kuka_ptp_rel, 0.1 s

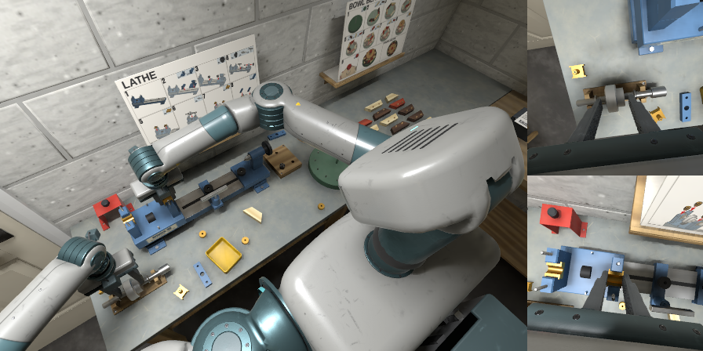R joints 88 -12 -98 77 -105 83 -89, 589 217 162, 26 0 -97, 0 -100 0, 31. L joints 77 77 -99 124 75 -74 50, 430 425 79, 0 0 -100, 0 -100 0, 55. Torso joints 808. Base. Camera 49 221 926, 47 -34 -82, -57 -82 1

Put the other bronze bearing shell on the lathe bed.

R: PTP_REL {A1 -0.11, A2 0.13, A3 -0.11, A4 0.15, A5 -0.11, A6 -0.10, A7 0.06}
R: GRIP(20.5)
L: PTP_REL {A1 -0.20, A2 -0.06, A3 -0.08, A4 -0.06, A5 -0.20, A6 0.20, A7 0.06}
L: GRIP(52.9)
